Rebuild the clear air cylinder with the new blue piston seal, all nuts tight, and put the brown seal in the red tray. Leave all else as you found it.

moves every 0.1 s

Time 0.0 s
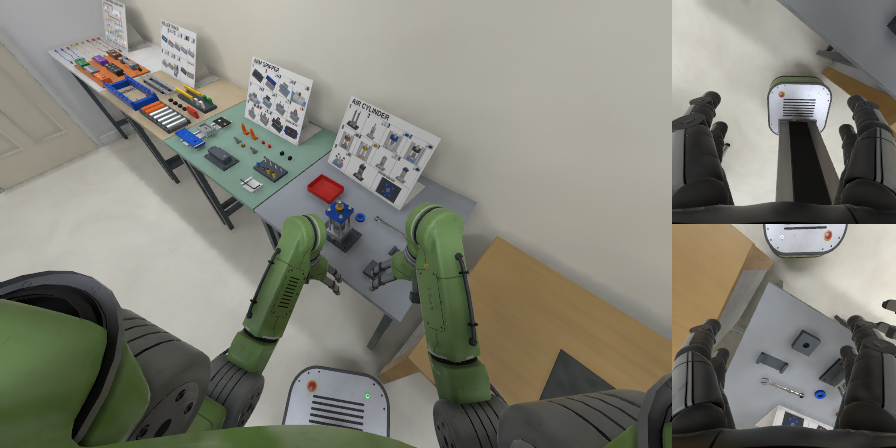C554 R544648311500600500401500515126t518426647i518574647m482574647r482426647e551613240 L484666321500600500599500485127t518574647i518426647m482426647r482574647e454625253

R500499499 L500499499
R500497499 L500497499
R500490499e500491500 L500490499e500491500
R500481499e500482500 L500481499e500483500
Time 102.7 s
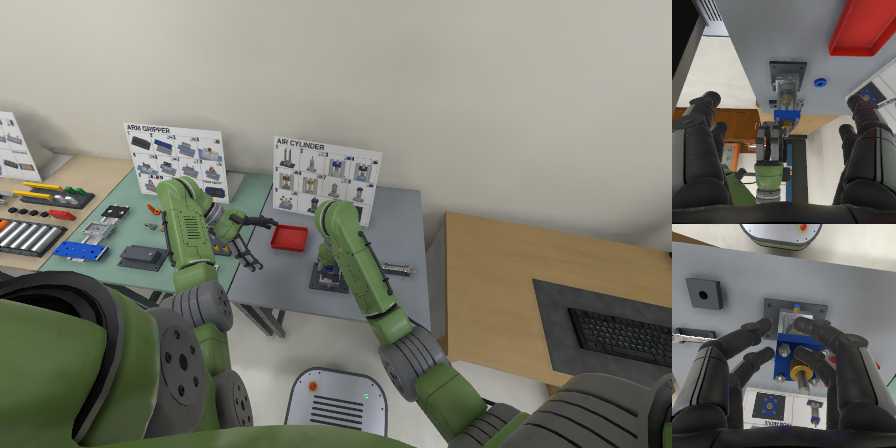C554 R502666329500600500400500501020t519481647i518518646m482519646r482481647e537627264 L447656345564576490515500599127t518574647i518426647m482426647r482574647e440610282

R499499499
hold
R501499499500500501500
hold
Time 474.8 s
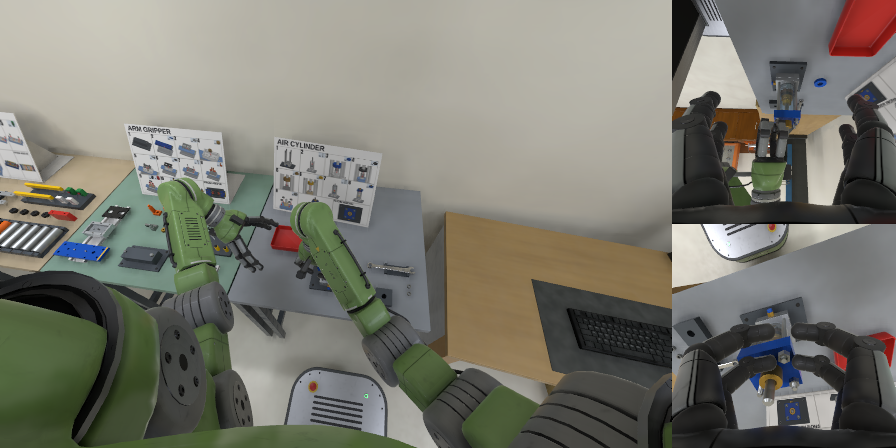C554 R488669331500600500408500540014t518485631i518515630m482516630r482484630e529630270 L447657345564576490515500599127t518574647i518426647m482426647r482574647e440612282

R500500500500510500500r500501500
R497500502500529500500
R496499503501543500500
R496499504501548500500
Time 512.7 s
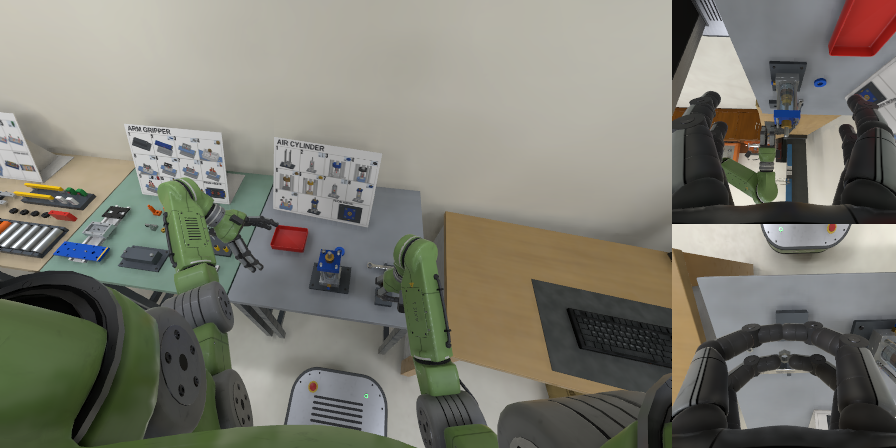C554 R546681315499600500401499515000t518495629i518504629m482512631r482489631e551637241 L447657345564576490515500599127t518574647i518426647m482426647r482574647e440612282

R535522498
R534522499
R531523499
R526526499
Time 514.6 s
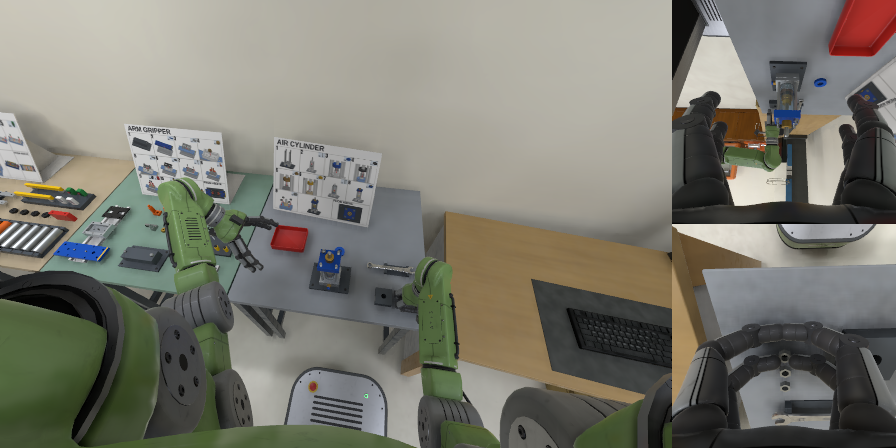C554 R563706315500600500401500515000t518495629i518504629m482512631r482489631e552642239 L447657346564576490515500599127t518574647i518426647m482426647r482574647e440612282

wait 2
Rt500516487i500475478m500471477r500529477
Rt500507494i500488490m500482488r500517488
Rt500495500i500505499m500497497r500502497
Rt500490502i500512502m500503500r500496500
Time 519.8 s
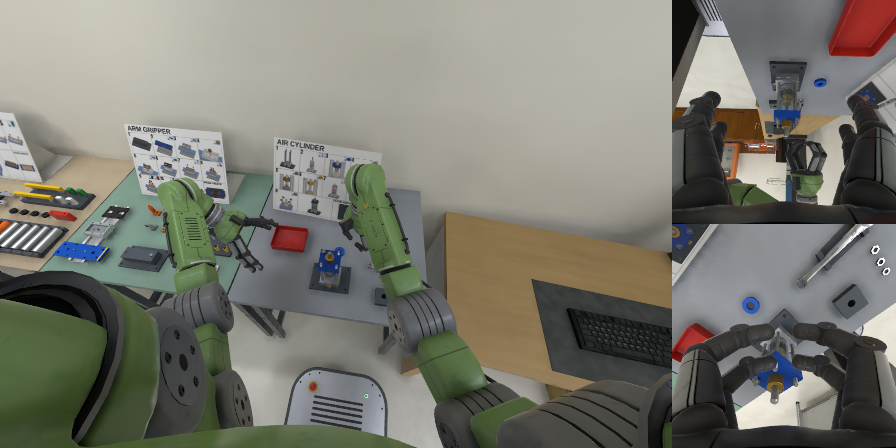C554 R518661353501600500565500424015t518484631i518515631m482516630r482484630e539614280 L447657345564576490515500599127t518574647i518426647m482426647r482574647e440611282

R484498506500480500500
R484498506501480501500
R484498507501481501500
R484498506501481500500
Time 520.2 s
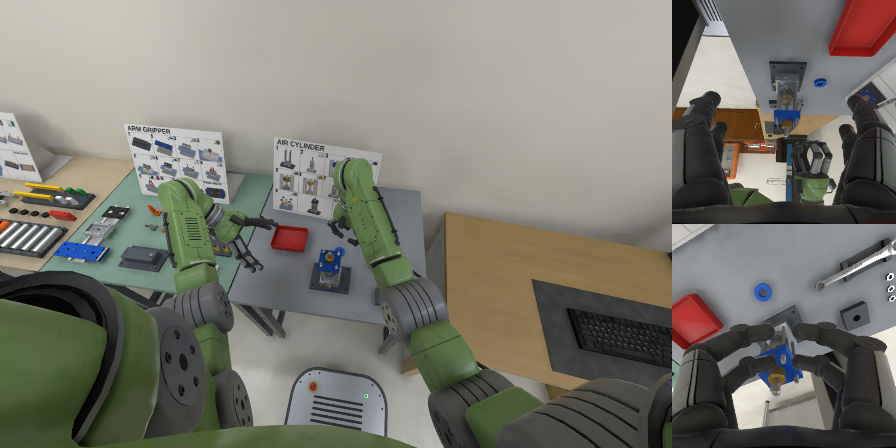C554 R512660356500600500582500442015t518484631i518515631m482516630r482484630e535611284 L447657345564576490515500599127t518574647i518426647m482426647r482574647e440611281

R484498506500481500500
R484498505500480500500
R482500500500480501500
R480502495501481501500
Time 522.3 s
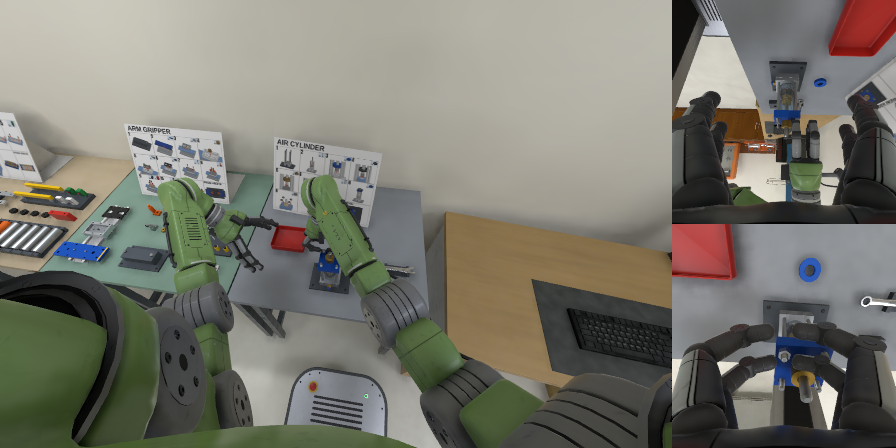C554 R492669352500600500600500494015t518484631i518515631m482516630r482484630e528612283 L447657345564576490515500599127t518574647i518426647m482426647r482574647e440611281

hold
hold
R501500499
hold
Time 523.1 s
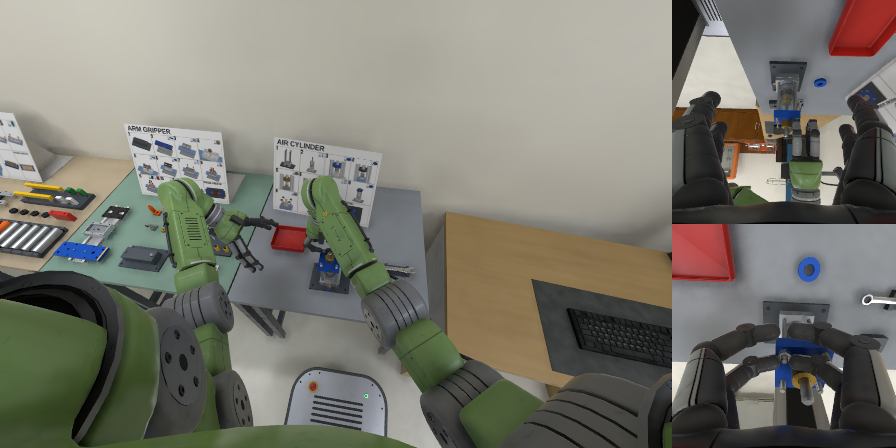C554 R492670352500600501600500492005t518490631i518511631m482513631r482488631e528613283 L447657345564576490515500599127t518574647i518426647m482426647r482574647e440611281

Rt500503500i500495500m500499500r500501500
Rt500503500i500495500m500500499r500500499
Rt500504500i500495500
Rt500502500i500499500m500499500r500501500
Rt500504497i500492495m500491496r500509496
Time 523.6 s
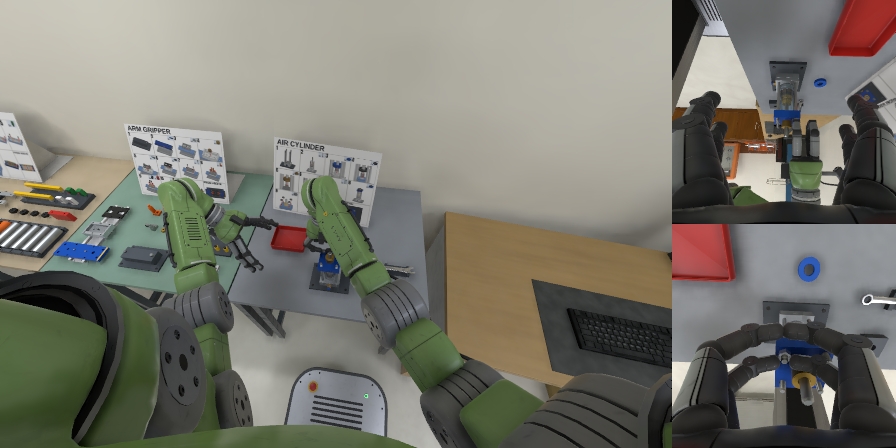C554 R492670351500600501600500492000t518493631i518507632m482513630r482488630e528613282 L447657345564576490515500599127t518574647i518426647m482426647r482574647e440612281

Rt500510491i500482486m500480488r500520488
Rt500517484i500473475m500471477r500529477
Rt500518484i500472474m500469474r500531474
R500499499500497500500
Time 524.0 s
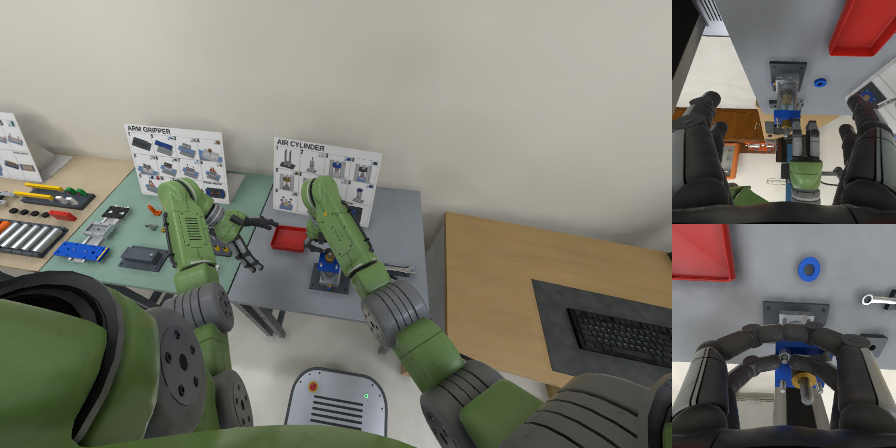C554 R492670352500600501600500492000t518495629i518504629m482512631r482488631e528613283 L447657345564576490515500599127t518574647i518426647m482426647r482574647e440611281

R498499498500481500500t500517486i500473476
R495499498500463500500
R494500497500453500500t500518486i500472476m500472478r500527479
R494500497500451500500
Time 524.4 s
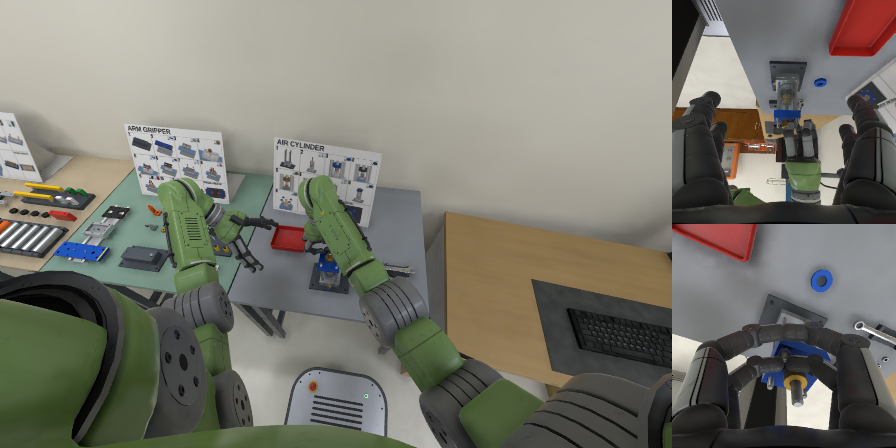C554 R491670351500600500597500526000t518495629i518504629m482509629r482492628e527611283 L447657345564576490515500599127t518574647i518426647m482426647r482574647e440612282

R495501495500451500500m500472477r500527478
R495501495500454500500
R497501496500470500500r500528477
hold
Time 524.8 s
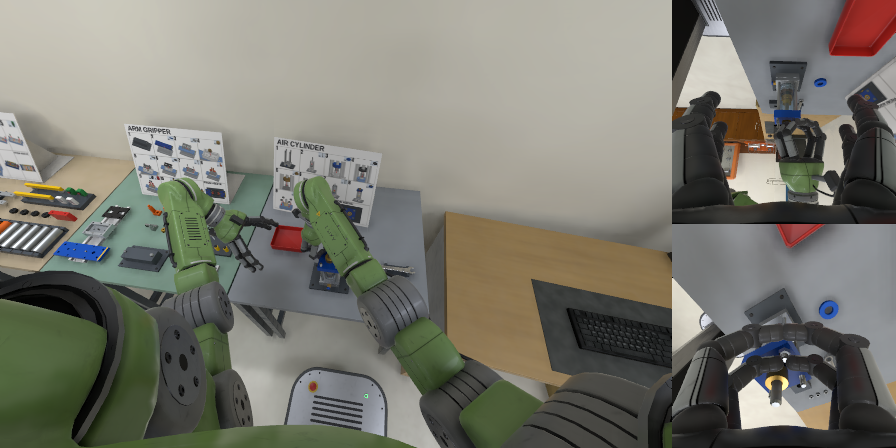C554 R488669350500600500558500581000t518495629i518504629m482509629r482491629e526608283 L447657345564576490515500599127t518574647i518426647m482426647r482574647e440612282

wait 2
Rt500516487i500475478m500474479r500526479
Rt500506494i500488490m500485490r500514490
Rt500494500i500505499m500500499r500499499
Rt500490502i500511501m500506501r500493501
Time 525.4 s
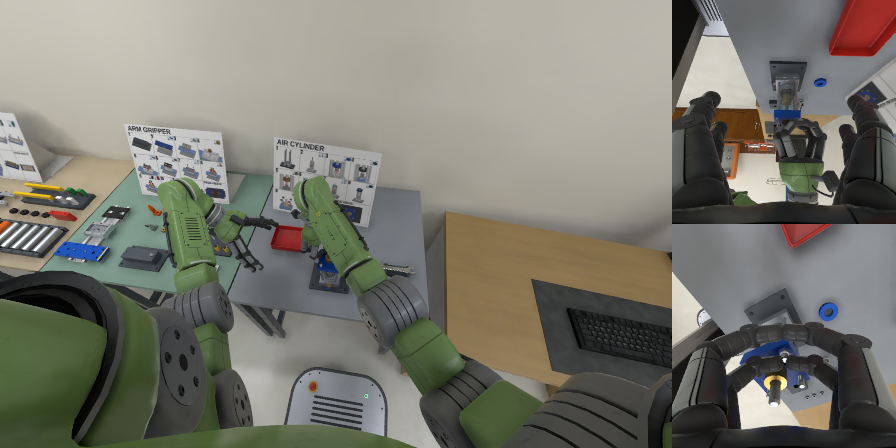C554 R488669350500600500557500582000t518492628i518506628m482509629r482491629e526608282 L447657345564576490515500599127t518574647i518426647m482426647r482574647e440612282

Ri500511502m500508501r500492502
Rm500508502r500492502
Rm500504501r500497501
Rm500500501
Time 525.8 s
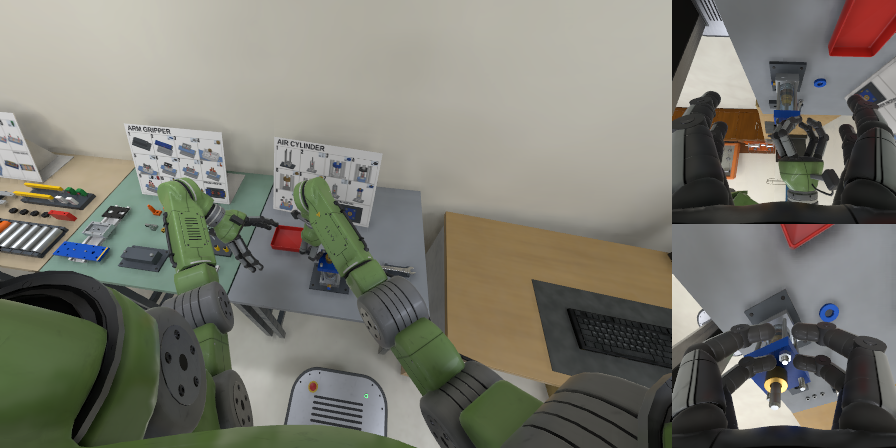C554 R488670350500600500557500582014t518485631i518515630m482517630r482484630e526609282 L447657345564576490515500599127t518574647i518426647m482426647r482574647e440611281

R503499500501510501500m500499500r500501500
R505499502501529501500
R506500503500543500500
R506499503500548500500
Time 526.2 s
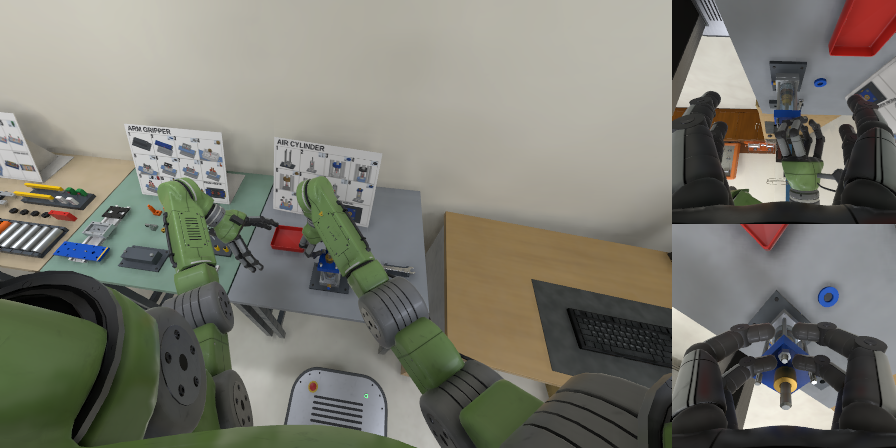C554 R490670351500600500586500551015t518485631i518515630m482516631r482484630e526610283 L447657345564576490515500599127t518574647i518426647m482426647r482574647e440611282

R507500502500549500500
R508500500500549500500
R507499499500538500500
R505499499500519500500
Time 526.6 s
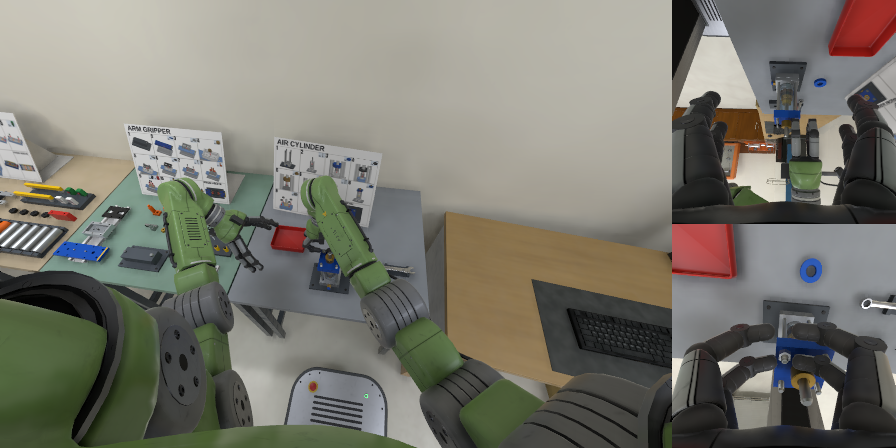C554 R492670351500600500600500493015t518485631i518515630m482516631r482485630e528613283 L447657345564576490515500599127t518574647i518426647m482426647r482574647e440611281

R502499499500505500500
hold
hold
hold
Rt500503500i500498500m500497500r500503500
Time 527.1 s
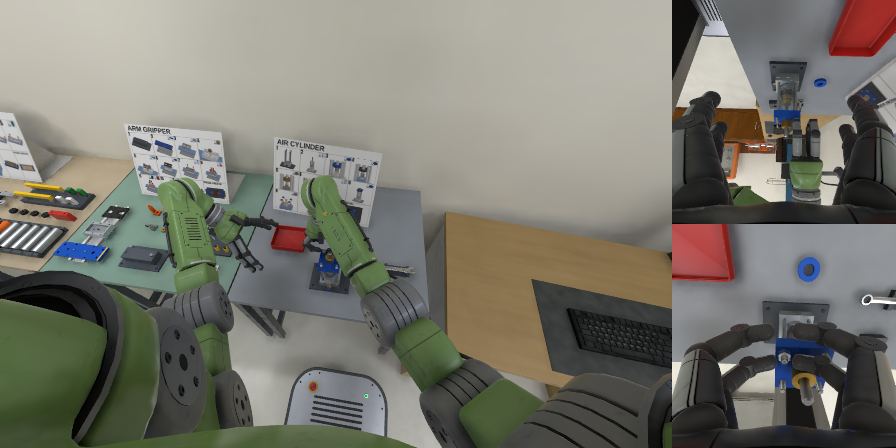C554 R492670352500600500600500492015t518485631i518515630m482516631r482485630e528613283 L447657345564576490515500599127t518574647i518426647m482426647r482574647e440611281

Rt500505500i500496500m500495500r500505500
Ri500495500m500495500
Rt500504500i500495500m500495500r500505500
Rt500503500i500495500m500495500r500501500
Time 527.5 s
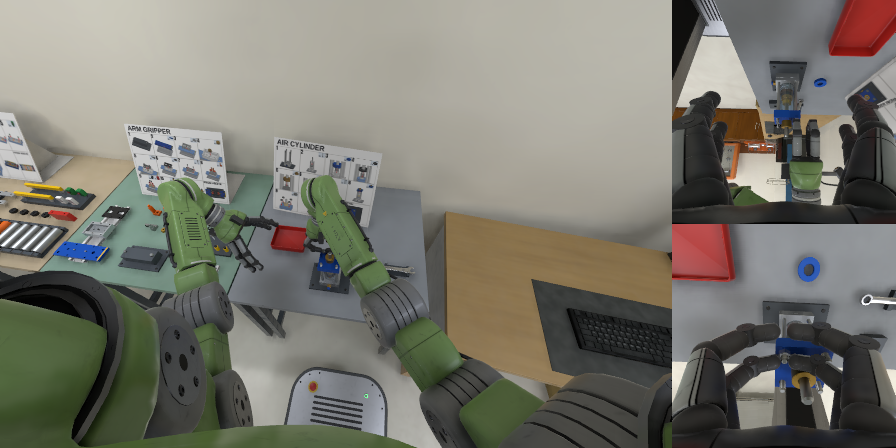C554 R492670352500600500600500492004t518490631i518510630m482512631r482488631e528613283 L447657345564576490515500599127t518574647i518426647m482426647r482574647e440611282

Rt500504500i500495501m500500499r500500499
Rt500504500i500495500m500500499r500500499
Rt500504500i500496500
Rt500503497i500493495m500491496r500509496
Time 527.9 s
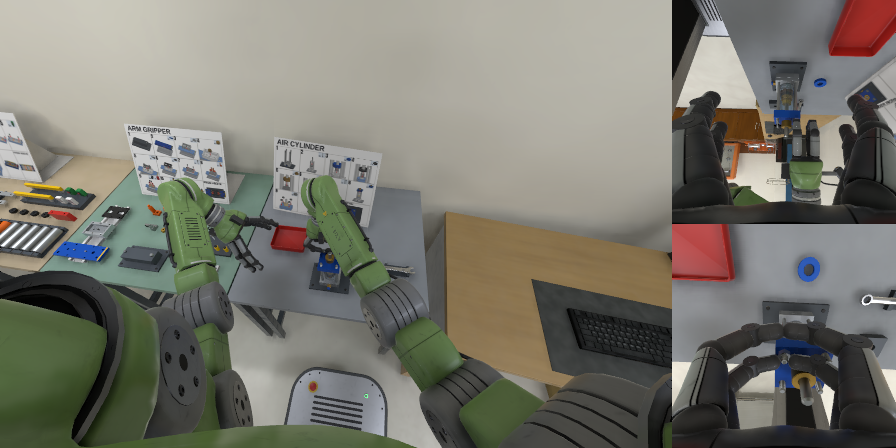C554 R492670352500600500600500492000t518494631i518507631m482512631r482488630e528613283 L447657345564576490515500599127t518574647i518426647m482426647r482574647e440612281

Rt500510491i500483487m500480488r500519488
Rt500516484i500474476m500471477r500528478
Rt500518484i500473475m500468473r500531474
R500500498500497500500t500517486i500474477r500531474
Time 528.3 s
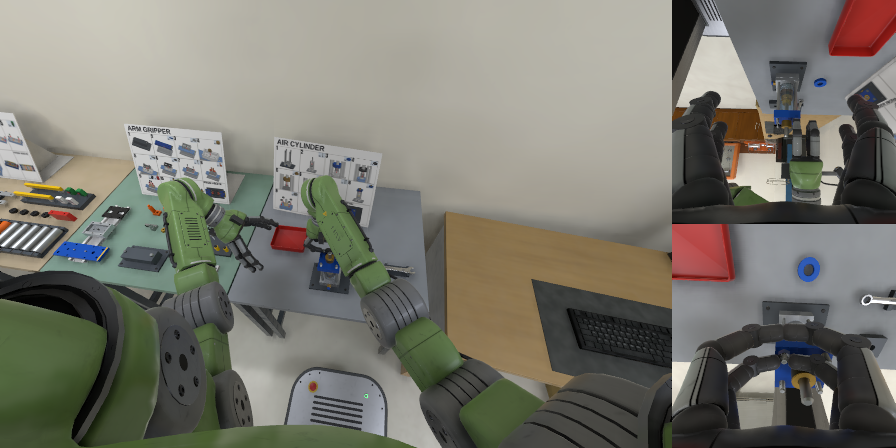C554 R492670352500600500600500492000t518495629i518505629m482512631r482488631e528613283 L447657345564576490515500599127t518574647i518426647m482426647r482574647e440611281

R498500498500481500500
R495500498500463500500
R494500497500453500500
R494499495500452500500
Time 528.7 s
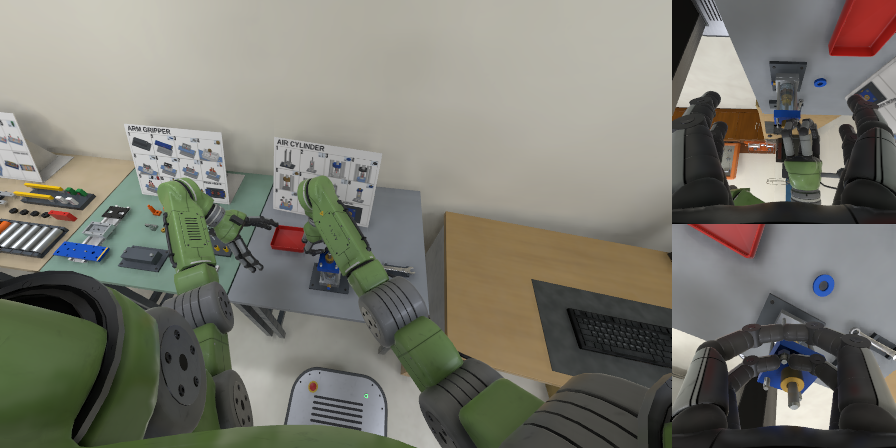C554 R490670351500600500590499543000t518495629i518505629m482512631r482488631e527611283 L447657345564576490515500599127t518574647i518426647m482426647r482574647e440611281

R494499494500452500500
R495500494500455501500
R497499495500470501500
hold
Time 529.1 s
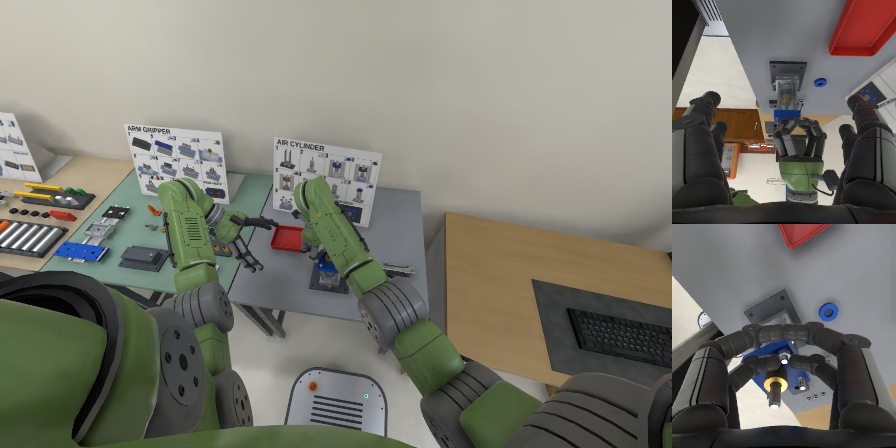C554 R488670350500600501557500582000t518495629i518505629m482512631r482488631e526609282 L447657345564576490515500599127t518574647i518426647m482426647r482574647e440611282

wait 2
Rt500515488i500476480m500471476r500528477
Rt500505495i500488491m500482487r500517488
Rt500494501i500504500m500497497r500502498
Rt500490502i500511502m500504499r500496500
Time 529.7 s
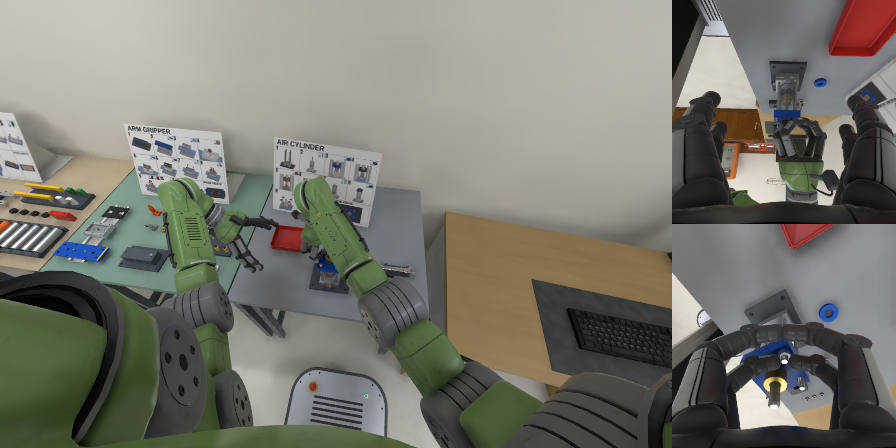C554 R488670350500600500557500582000t518493629i518505628m482512631r482489631e526609282 L447657345564576490515500599127t518574647i518426647m482426647r482574647e440611281

Rm500504499r500495500
R501499499m500504500
Rr500498500
Rt500499500m500501500
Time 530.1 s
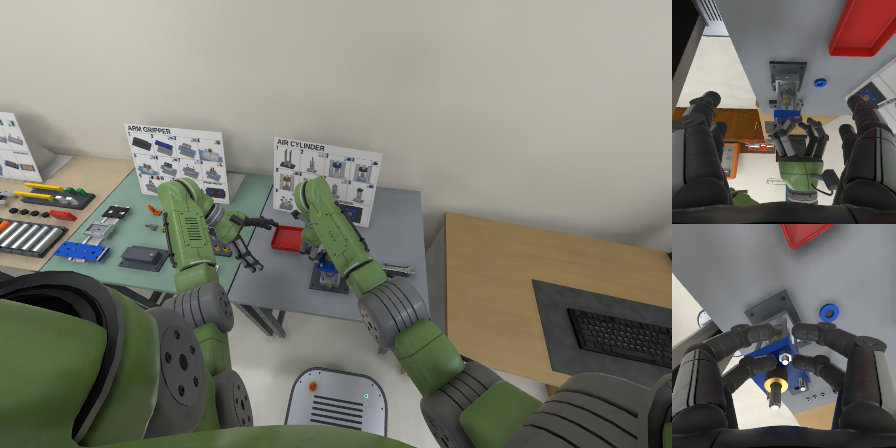C554 R488670350500600500557500582014t518485631i518515631m482516630r482484631e526609282 L447657345564576490515500599127t518574647i518426647m482426647r482574647e440611281

R502499500500510500500
R504499502500529500500m500499500
R506499503500543500500
R507500503500548500500
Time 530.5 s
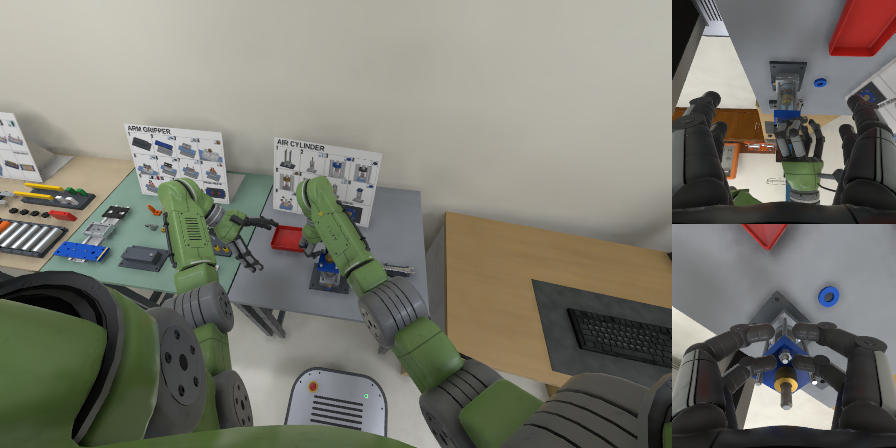C554 R490670351500600500586500550015t518484630i518515631m482515630r482484630e527610283 L447657345564576490515500599127t518574647i518426647m482426647r482574647e440612281

R508500502500548500500
R508499500500549500500
R507499499500538500500
R504499499501520500500
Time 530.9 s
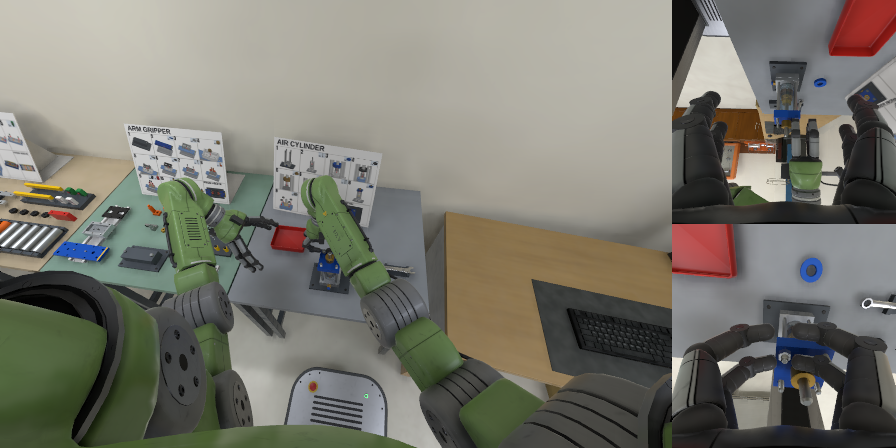C554 R492670351500600500600500497015t518484630i518515631m482515630r482484630e528613283 L447657345564576490515500599127t518574647i518426647m482426647r482574647e440611281

hold
R501499499500500500500
hold
hold
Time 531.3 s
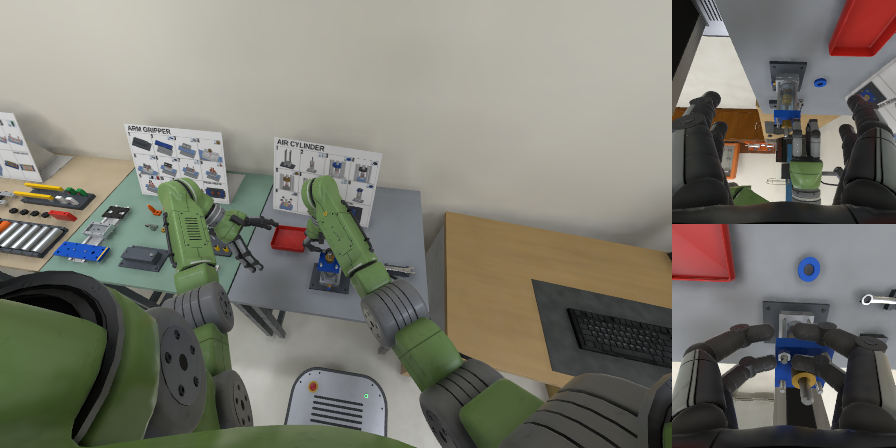C554 R492670352500600500600500492015t518484630i518515631m482515630r482484630e528613283 L447657345564576490515500599127t518574647i518426647m482426647r482574647e440611282

Rt500505500i500495500m500495500r500505500
hold
Ri500495500m500495500r500505500
Rt500504500i500495500m500495500r500505500
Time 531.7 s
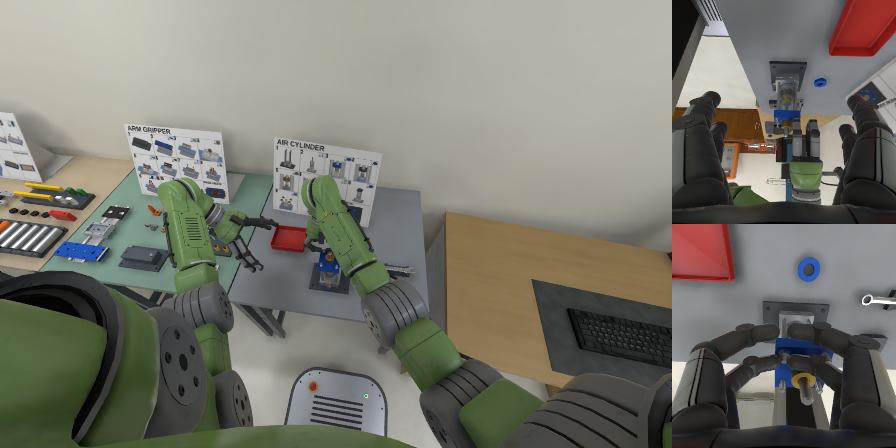C554 R492670352500600500600500492005t518489630i518511631m482512631r482488631e528613283 L447657345564576490515500599127t518574647i518426647m482426647r482574647e440611281

Ri500495500m500500499r500500499
Rt500503500i500495500m500500499r500500499
Rt500504500i500496500m500500499r500500499
Rt500504500i500497500
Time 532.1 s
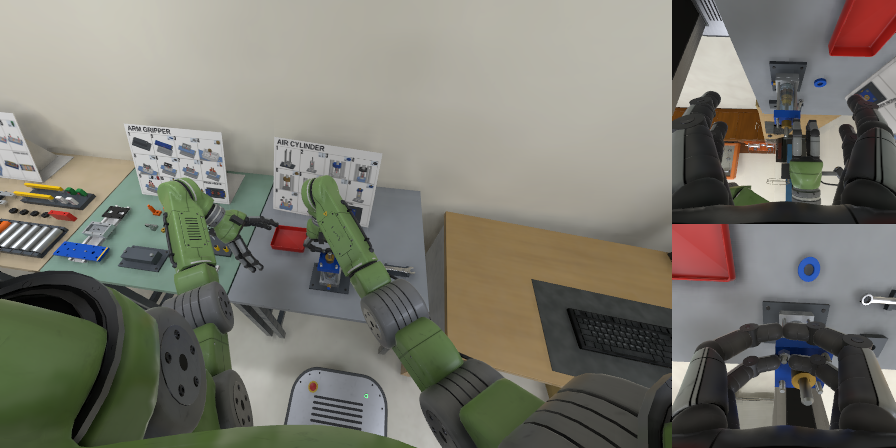C554 R492670352500600500600500492000t518493631i518506631m482512630r482488631e528613283 L447657345564576490515500599127t518574647i518426647m482426647r482574647e440612281

Rt500501498i500496497m500496498r500504498
Rt500507494i500486490m500486492r500514492
Rt500514488i500476480m500476483r500524483
Rt500518484i500472474m500470475r500530475
R499499499500490500500t500518485
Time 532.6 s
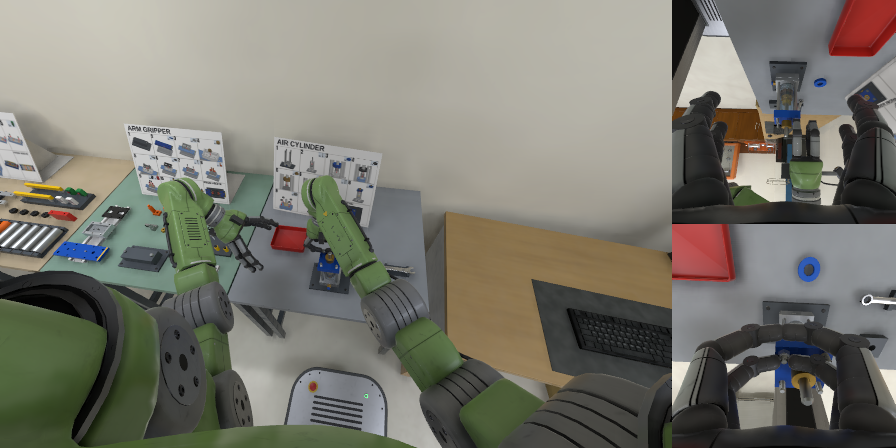C554 R492670352500600500600500492000t518494629i518504629m482512630r482488631e528613283 L447657345564576490515500599127t518574647i518426647m482426647r482574647e440611281

R496499498500471500500i500473476
R494499497500457500500
R494499496500452500500
R494499495500451500500
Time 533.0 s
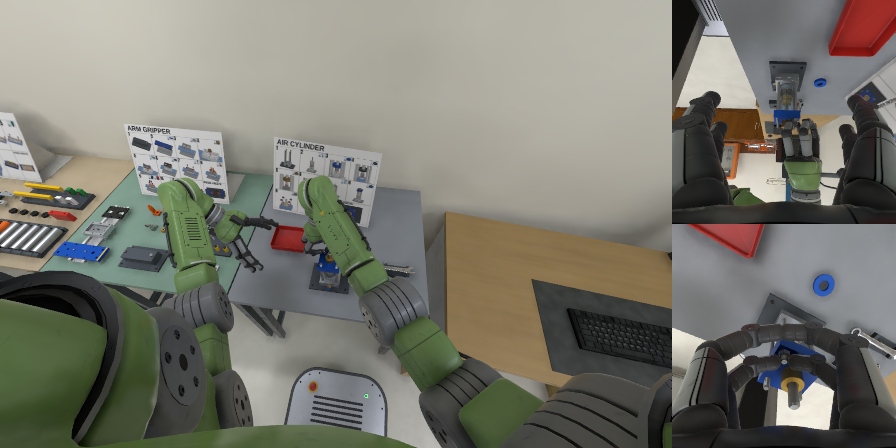C554 R490670351500600500590500543000t518494629i518504629m482512630r482488630e527611283 L447657345564576490515500599127t518574647i518426647m482426647r482574647e440611281

R495499494500451500500
R496499494500462500500
R499500496500481501500
R500500498500495501500
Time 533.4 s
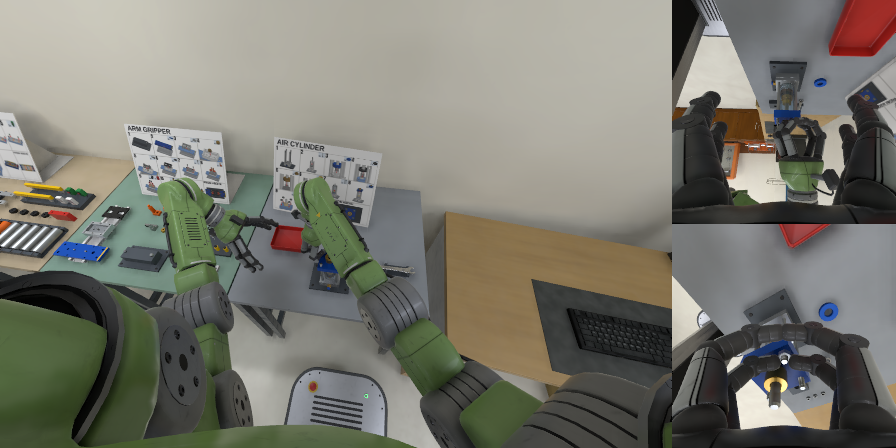C554 R488670350500600500557500582000t518494629i518504629m482512630r482488630e526609282 L447657345564576490515500599127t518574647i518426647m482426647r482574647e440611281

R501500498500500500500
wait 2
Rt500515488i500476479m500472478r500528478
Rt500506494i500489490m500483488r500517488
Rt500495500i500505499m500498497r500502497
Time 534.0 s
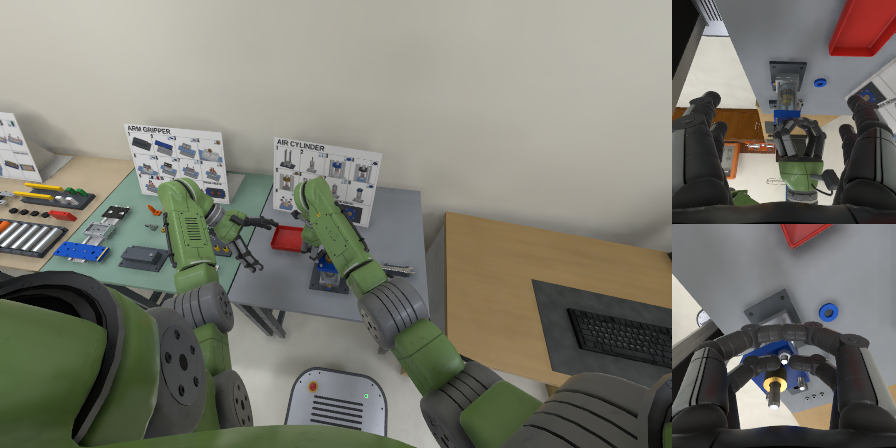C554 R488670350500600500557500582000t518494629i518504629m482512630r482488630e526609282 L447657345564576490515500599127t518574647i518426647m482426647r482574647e440611281

Rt500491502i500512502m500504500r500496500
Rr500495500
Rm500504501
Rm500502501r500498501
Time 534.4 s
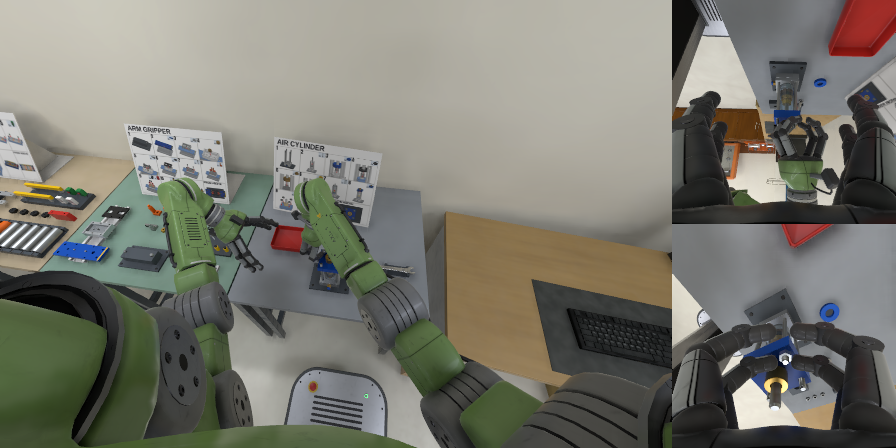C554 R488670349500600500557500582012t518486630i518514630m482515630r482485630e526609282 L447657345564576490515500599127t518574647i518426647m482426647r482574647e440611281

Rt500499500
R502499501500510500500
R504499503500529500500
R506499504500543500500m500499500
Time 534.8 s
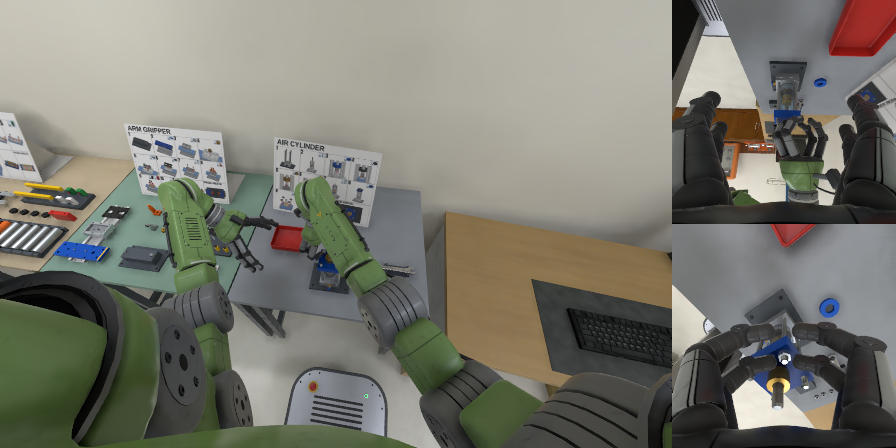C554 R489670350500600500571500571015t518485631i518515631m482516631r482484631e526610283 L447657345564576490515500599127t518574647i518426647m482426647r482574647e440612282

R507499503500548500500
R507499502501549500500
R508499500501549500500
R507499499500538500500
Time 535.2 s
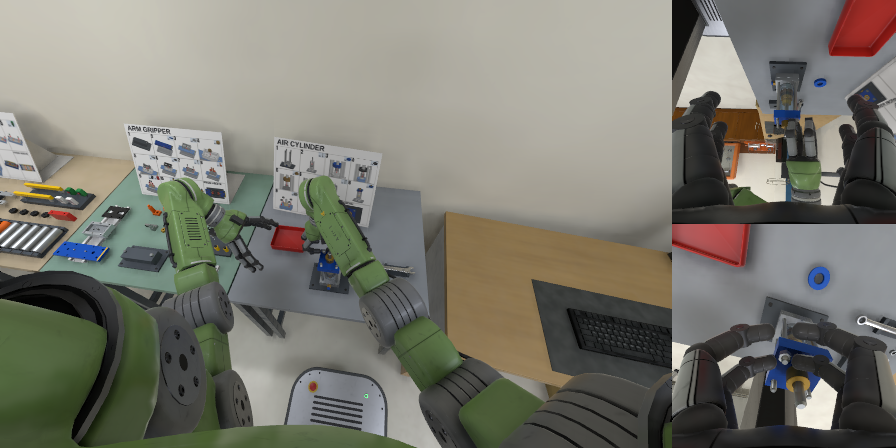C554 R492670352500600501600500509015t518485631i518515631m482515631r482484631e527612283 L447657345564576490515500599127t518574647i518426647m482426647r482574647e440611281

R504499499500519500500
hold
hold
R501500499500500500500
hold
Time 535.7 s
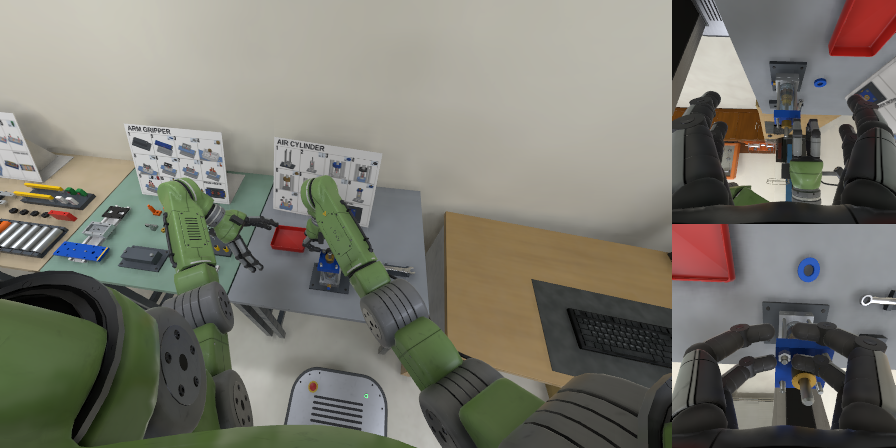C554 R492670352500600500600500492015t518485631i518515631m482515631r482484631e528613283 L447657345564576490515500599127t518574647i518426647m482426647r482574647e440611281

hold
R501499498t500505500i500495500m500495500r500505500
hold
Ri500495500m500495500r500505500
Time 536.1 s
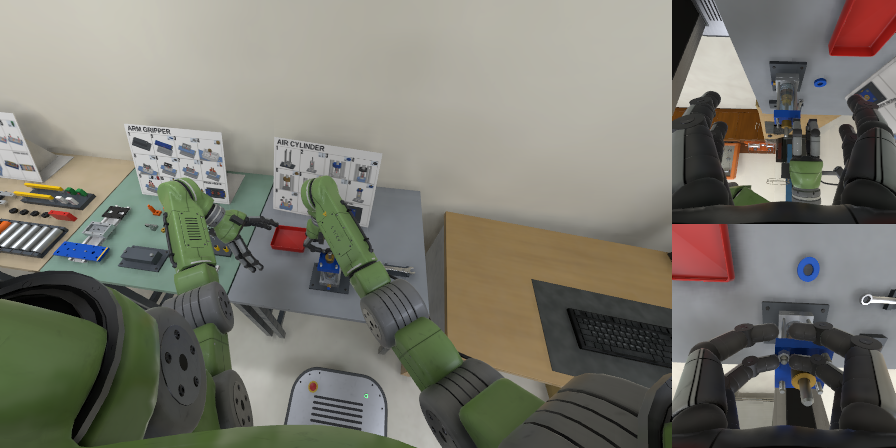C554 R492670352500600500600500492007t518489631i518512631m482512631r482488631e528613283 L447657345564576490515500599127t518574647i518426647m482426647r482574647e440611281

Rt500503500i500495500m500495500r500505500
Rt500503500i500495500m500499500r500501500
Rt500504500i500495500r500500499
Rt500504500i500496500
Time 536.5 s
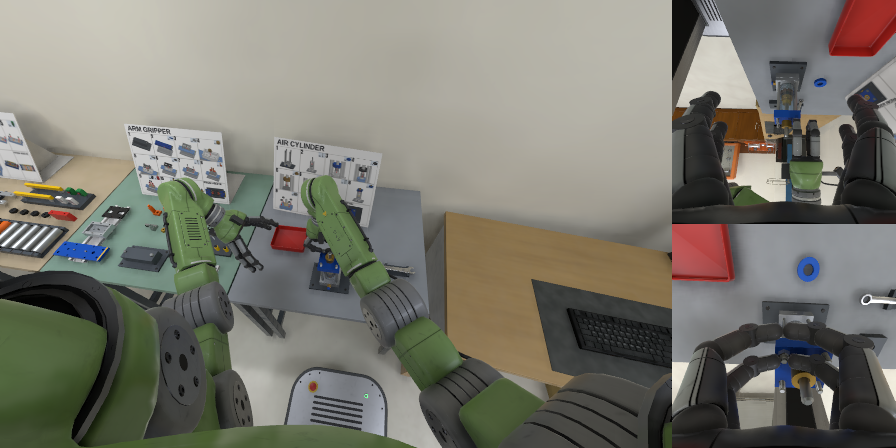C554 R492670352500600500600500492000t518492631i518507631m482511632r482488631e528613283 L447657345564576490515500599127t518574647i518426647m482426647r482574647e440612282

Rt500504500
Rt500503497i500492495m500491495r500509496
Rt500510491i500482486m500481487r500520488
Rt500516485i500473475m500471477r500529477
Rt500518484i500472474m500469473r500531474
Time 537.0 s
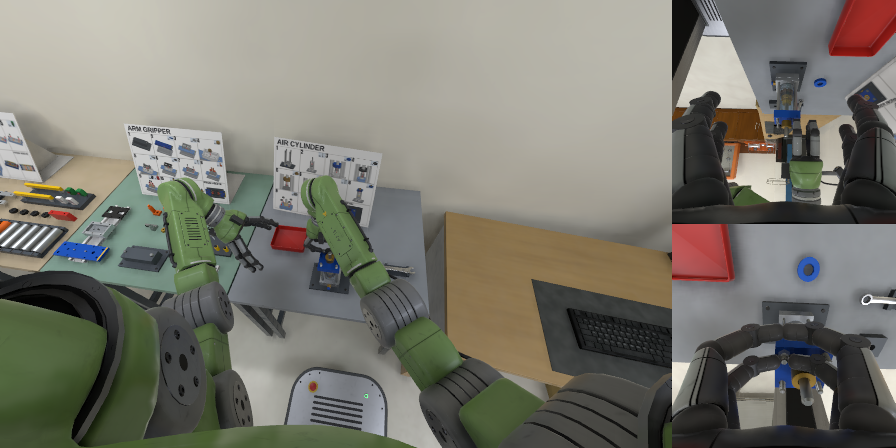C554 R492670352500600500600500492000t518495629i518504629m482512631r482488631e528613283 L447657345564576490515500599127t518574647i518426647m482426647r482574647e440611282

R499499499500489501500
R496499498500471501500t500517486i500473476
R494499497500457500500e497490501 Le500501501
R494499496501452500500e497489500 Le500502501
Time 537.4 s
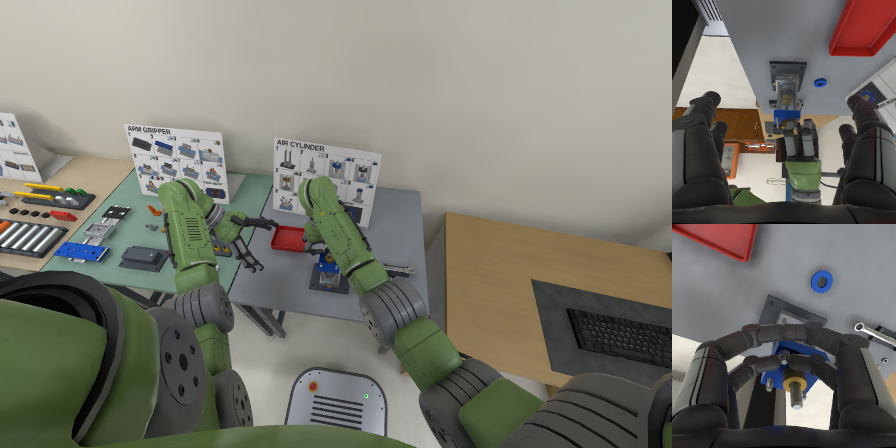C554 R490671351500600500594500535000t518495629i518504629m482512631r482488631e527612283 L447658345564576490515500599127t518574647i518426647m482426647r482574647e440612281

R494499495500452500500
R495499494500452500500
R496499495500462500500
R499499496500480500500
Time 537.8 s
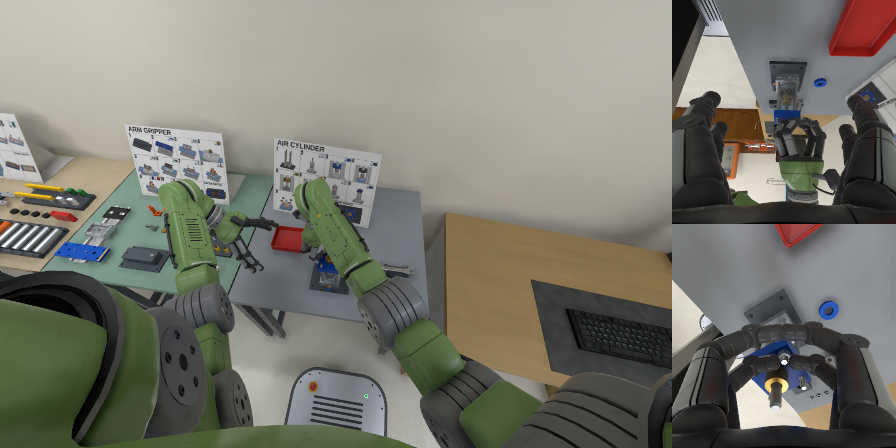C554 R488671350500600500558500581000t518495629i518504629m482512631r482488631e526609282 L447658345564576490515500599127t518574647i518426647m482426647r482574647e440612281

R500499498
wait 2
Rt500515488i500476479m500471476r500529477
Rt500506495i500488491m500482488r500518488
Rt500494500i500505499m500498497r500503497
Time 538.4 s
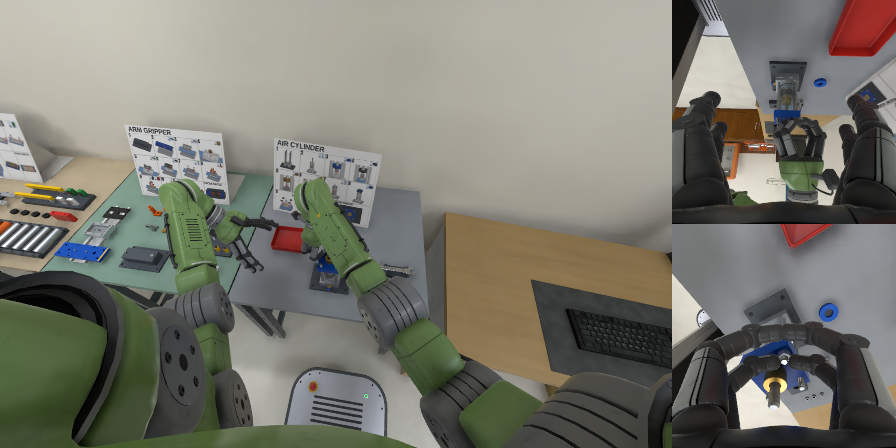C554 R488671350500600500557500582000t518494629i518504629m482512631r482488631e526609282 L447658345564576490515500599127t518574647i518426647m482426647r482574647e440612281

Rt500490502i500511502m500504500r500496500
Ri500511502m500505499
Rm500505500r500495500
Rm500502500r500498500
